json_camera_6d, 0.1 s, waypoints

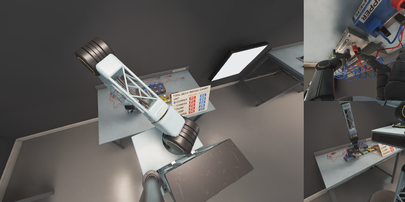R -114 27 1096, 20 -2 98, -75 -64 14, 29, tips 0 -24 176, 30 125 157, 0 28 178, -30 124 157. Camera 1890, 0 -53 -85
{"arm": {"position": [-0.114, 0.027, 1.096], "rotation": [-0.624, 0.768, 0.142, -0.755, -0.640, 0.144], "gripper": 0.029, "thumb": [0.000, -0.024, 0.176], "index": [0.030, 0.125, 0.157], "middle": [0.000, 0.028, 0.178], "ring": [-0.030, 0.124, 0.157]}}

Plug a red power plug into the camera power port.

{"arm": {"position": [-0.116, 0.022, 1.095], "rotation": [-0.628, 0.767, 0.131, -0.731, -0.639, 0.239], "gripper": 0.018, "thumb": [0.000, -0.021, 0.175], "index": [0.030, 0.124, 0.157], "middle": [0.000, 0.023, 0.177], "ring": [-0.030, 0.124, 0.157]}}
